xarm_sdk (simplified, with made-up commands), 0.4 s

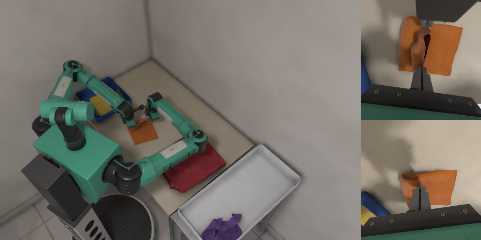R 564 20 79, -7 21 -98, -53 -84 -15, 2. L 474 82 81, 20 2 -98, -62 -77 -15, 2. Base. Camera -300 -748 1543, 52 33 -79, 53 -85 0
right.set_servo_cartesian([563.9, 19.9, 79.4, -171.5, 9.6, -30.7])
right.set_gripper_position(14)
left.set_servo_cartesian([474.2, 81.8, 80.6, -171.5, -8.1, -39.8])
left.set_gripper_position(17)
base.move(0.0, 0.0, 0.0)

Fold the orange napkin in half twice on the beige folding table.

right.set_servo_cartesian([556.7, 9.1, 66.5, -171.5, 9.6, -30.7])
right.set_gripper_position(0)
left.set_servo_cartesian([466.8, 71.0, 67.4, -171.3, -8.2, -39.8])
left.set_gripper_position(10)
